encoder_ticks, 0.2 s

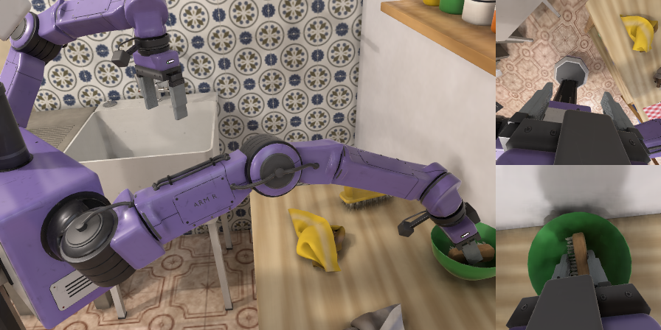R joints 111 23 -24 45 25 -42 15, 662 -622 47, 38 -32 -87, -64 -77 0, 35. L joints 142 9 83 83 99 121 -146, 356 -53 357, 0 0 -100, 0 -100 0, 94. Torso joints 705. Camera -105 -764 684, 60 62 -51, 68 -73 -8
3312,2312,1770,2562,2327,1574,2223,35,3660,2145,2998,2994,3175,3426,383,94,705

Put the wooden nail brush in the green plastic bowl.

3297,2315,1777,2558,2327,1589,2217,25,3660,2145,2998,2994,3175,3426,383,94,705
